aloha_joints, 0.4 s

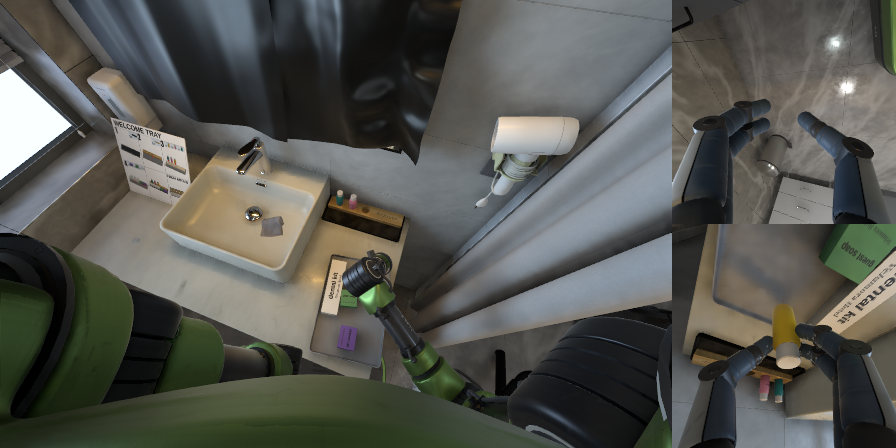R joints -41 -16 117 -44 -90 -74, 397 -64 897, 33 17 -93, -48 88 -1, 21, tips 0 -18 144, 12 20 146, -12 19 146. L joints 89 -19 98 -19 -94 -25, 47 479 743, 0 34 -94, -51 -81 -30, 30, tips 0 24 145, 12 -23 146, -12 -23 146. Torso joints 703. Base. Camera 96 6 1692, 49 5 -87, 9 -100 0
[1.560, -0.339, 1.710, -0.332, -1.643, -0.444, 0.24, 0.000, 0.024, 0.145, 0.012, -0.023, 0.146, -0.012, -0.023, 0.146, -0.714, -0.273, 2.040, -0.770, -1.574, -1.300, 0.16, 0.000, -0.018, 0.144, 0.012, 0.020, 0.146, -0.012, 0.019, 0.146, 0.703, 0.000, 0.000, 0.000]

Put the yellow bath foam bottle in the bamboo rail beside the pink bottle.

[1.561, -0.340, 1.710, -0.332, -1.643, -0.445, 0.23, 0.000, 0.024, 0.145, 0.012, -0.023, 0.146, -0.012, -0.022, 0.146, -0.511, 0.021, 1.769, -0.740, -1.483, -1.418, 0.04, 0.000, 0.002, 0.135, 0.012, 0.001, 0.139, -0.012, 0.001, 0.139, 0.703, 0.000, 0.000, 0.000]
